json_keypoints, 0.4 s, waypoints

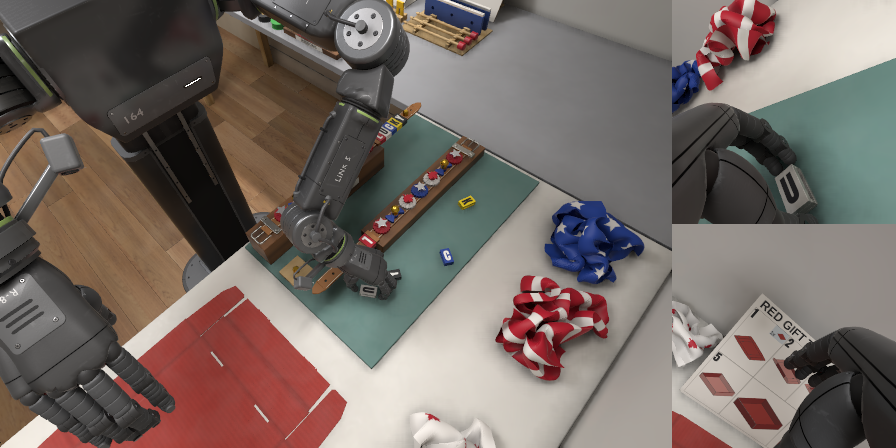R 571 -222 401, 0 0 -100, 100 0 0, 81, tips 13 -10 103, 18 89 104, 3 89 105, -11 90 102, -24 88 86. L 536 74 22, 0 0 -100, -82 -58 0, 39, tips 12 -14 105, 20 -65 105, 5 -66 106, -9 -34 56, -18 -33 50. Base. Camera 772 -135 723, -46 31 -83, 67 74 -9
{"right": {"points": [571.8, -221.8, 520.5, 521.1, -221.8, 400.7, 621.7, -221.9, 400.4], "thumb": [12.5, -10.3, 103.3], "index": [17.7, 89.0, 104.3], "middle": [3.3, 89.5, 105.3], "ring": [-10.6, 89.9, 102.2], "little": [-23.7, 87.9, 85.8]}, "left": {"points": [536.6, 73.5, 141.8, 512.2, 56.9, 21.8, 560.4, 91.0, 21.8], "thumb": [12.3, -13.6, 104.7], "index": [19.9, -65.1, 105.4], "middle": [4.9, -65.5, 105.7], "ring": [-8.7, -33.9, 55.8], "little": [-18.1, -33.0, 49.8]}, "base": [0.0, 0.0, 0.000]}

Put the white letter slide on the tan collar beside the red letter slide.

{"right": {"points": [571.8, -221.6, 520.6, 521.2, -221.8, 400.7, 621.8, -221.8, 400.5]}, "left": {"points": [536.5, 73.5, 141.9, 517.2, 60.5, 21.9, 555.3, 87.5, 21.9], "thumb": [12.3, -19.8, 104.7], "index": [19.9, -60.0, 105.4], "middle": [4.9, -58.2, 105.6], "ring": [-8.7, -33.9, 55.9], "little": [-17.8, -33.1, 49.2]}, "base": [-0.1, 0.0, 0.000]}
